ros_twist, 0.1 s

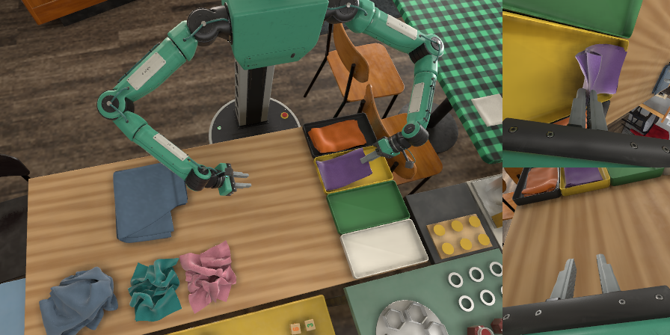R 529 -199 88, 1 82 -57, 100 -1 0, 30. L 549 279 86, 0 -67 -75, 0 -75 67, 3. Base. Camera 995 -335 1293, -39 13 -91, 24 97 3

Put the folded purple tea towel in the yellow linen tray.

right_twist: {linear: {x: 0.000, y: 0.000, z: 0.000}, angular: {x: 0.00, y: 0.00, z: 0.00}}
right_gripper: {position: 0.030}
left_twist: {linear: {x: -0.003, y: 0.052, z: -0.030}, angular: {x: -0.08, y: 0.02, z: 0.00}}
left_gripper: {position: 0.004}
cmd_vel: {linear: {x: 0.000, y: 0.000}, angular: {z: 0.00}}
